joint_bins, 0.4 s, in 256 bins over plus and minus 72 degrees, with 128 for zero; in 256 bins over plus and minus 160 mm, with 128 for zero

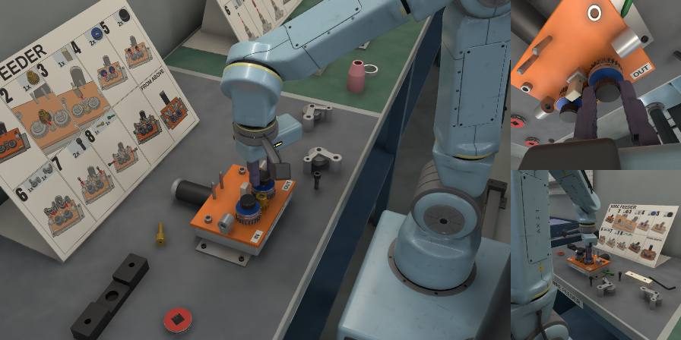R joints -1 0 27 121 -19 69 39, 356 158 85, 0 0 -100, -50 -86 0, 24. Torso joints 356. Camera 63 773 698, 33 -68 -66, -91 -41 -3

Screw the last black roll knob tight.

129 128 125 128 128 128 203 53 128
